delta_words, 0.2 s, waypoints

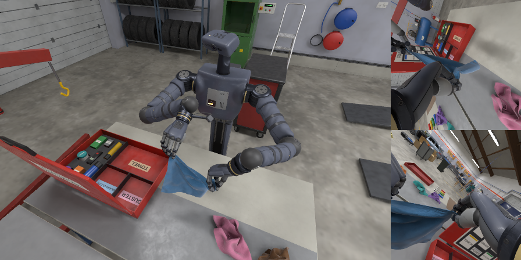R -84 566 478, -27 87 -41, -25 -47 -85, 0, tips 15 44 123, 21 58 126, 4 54 124, -13 50 122, -28 53 109. L 93 679 401, -13 94 -32, 79 -10 -60, 0, tips 12 -42 125, 21 -47 124, 2 -54 129, -13 -47 122, -27 -49 109. Base. Camera 982, 1 67 74, 100 -1 0

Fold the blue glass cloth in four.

R left 2 tipaway 0t502513495i499489496m500498499r500500500l500501500 L left 1 down 1 tipaway 0 open 1t504487496i499503499m502508495r500498500l500498500 B500500500
